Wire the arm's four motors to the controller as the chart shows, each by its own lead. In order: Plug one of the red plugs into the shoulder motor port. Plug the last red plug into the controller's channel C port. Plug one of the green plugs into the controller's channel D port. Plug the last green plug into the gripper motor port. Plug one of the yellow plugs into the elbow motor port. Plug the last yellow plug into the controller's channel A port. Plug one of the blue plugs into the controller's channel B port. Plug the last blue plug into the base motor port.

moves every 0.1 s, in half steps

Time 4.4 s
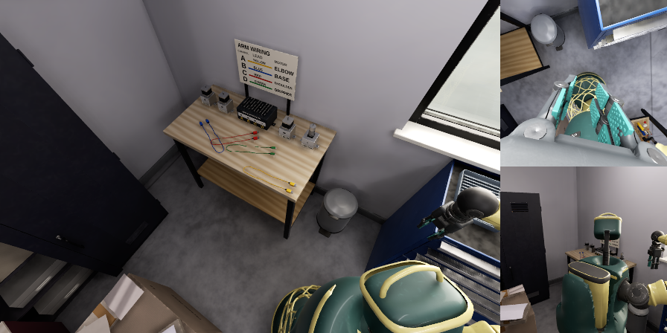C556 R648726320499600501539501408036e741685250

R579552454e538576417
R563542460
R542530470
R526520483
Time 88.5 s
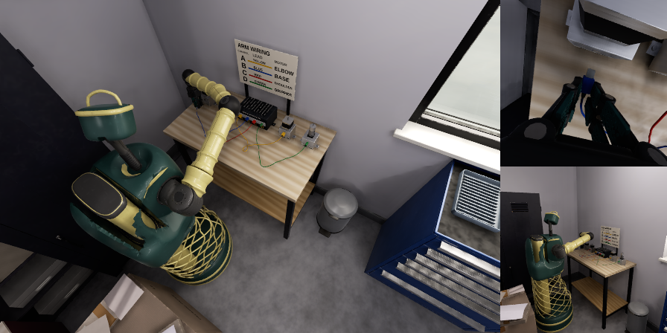C556 R383785579500600500584500445017e455711484

R510502521
R514502519
R511500517
R508500513
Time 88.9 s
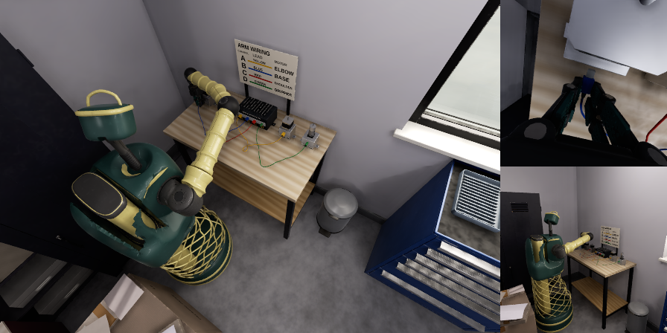C556 R385786583500600500584500445017e453712485

R508500513
R511500512
R511500512
R513502516
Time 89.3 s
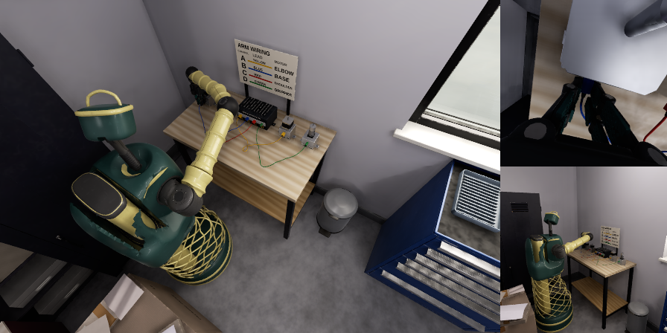C556 R387785586500600499584500445017e452714485

R512502518
R513502516
R511502512
hold
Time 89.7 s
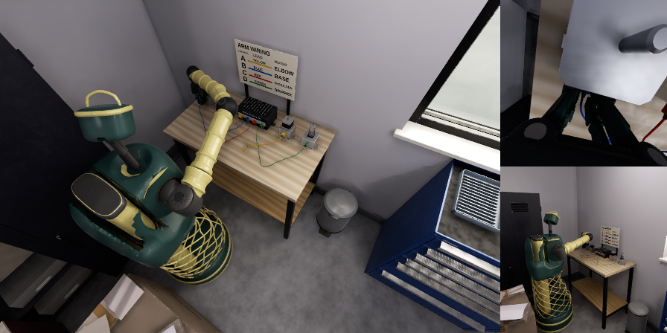C556 R388785587499600499584500445017e451715486

hold
R507500504
R506500499503500499515
R504500498
hold
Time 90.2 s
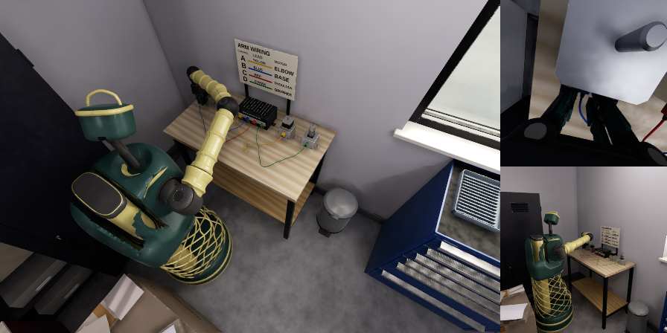C556 R389786587500600500584500445031e453714485

R498500499
R496496499
R497484498
R496468495500500500538
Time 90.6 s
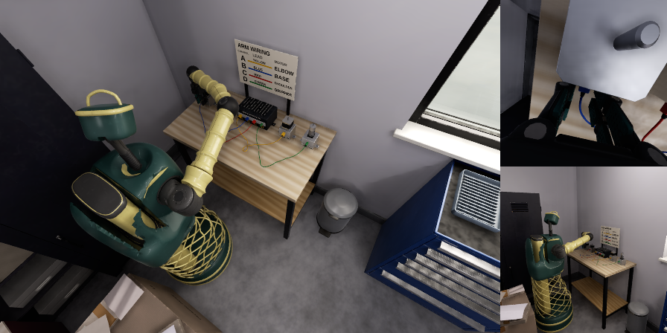C556 R388784586500600500584500445032e452713485

R492448487
R482430476
R467420459
R457422442
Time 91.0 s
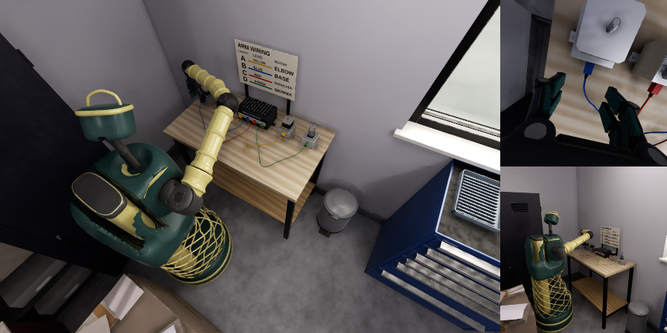C556 R384770581500600500584500445070e453705483

R456436437
R461452440
R472472455
R479482470
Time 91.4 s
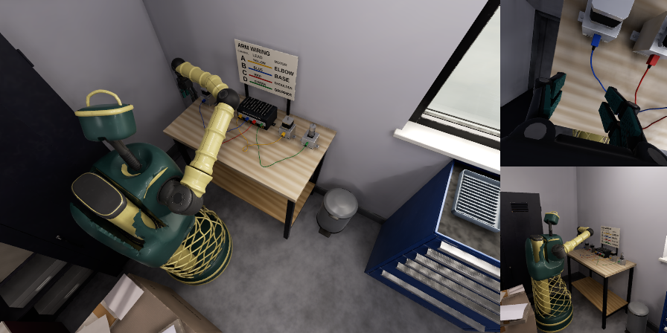C556 R376759569500600501584500445070e456696479

R489492483
R496498495
hold
hold
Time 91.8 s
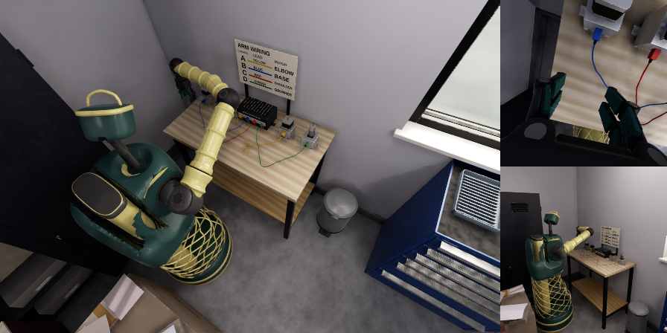C556 R375758567500600500584500445070e456695478

hold
hold
hold
hold
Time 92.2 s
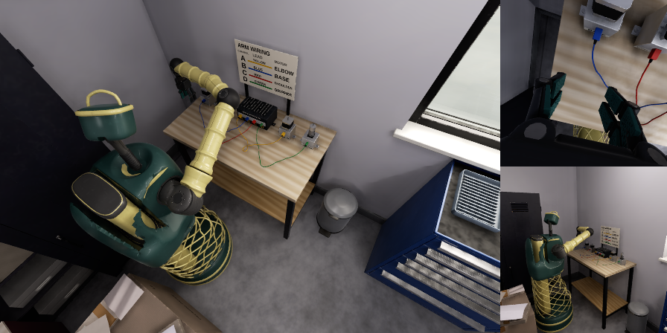C556 R375758567500600500584500445070e456695478

hold
hold
hold
hold
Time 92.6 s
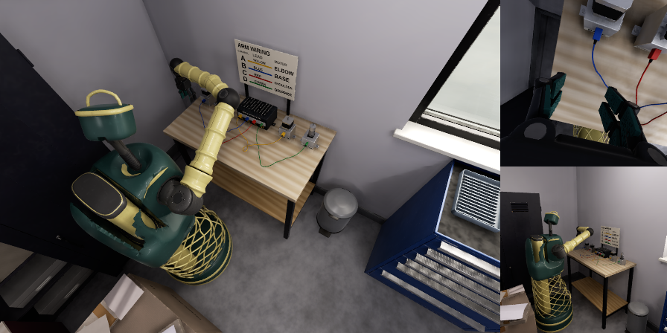C556 R375758567500600500584500445070e456695478

done
